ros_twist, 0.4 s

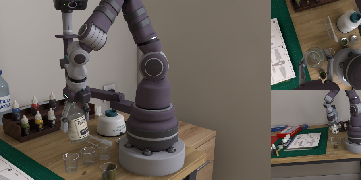R 147 -123 116, -15 -33 -93, -99 6 14, 48. Camera 554 437 379, -72 -64 -26, -67 74 1

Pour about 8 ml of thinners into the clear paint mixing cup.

twist: {linear: {x: -0.025, y: 0.155, z: -0.007}, angular: {x: 0.57, y: 0.37, z: -0.17}}
gripper: {position: 0.036}
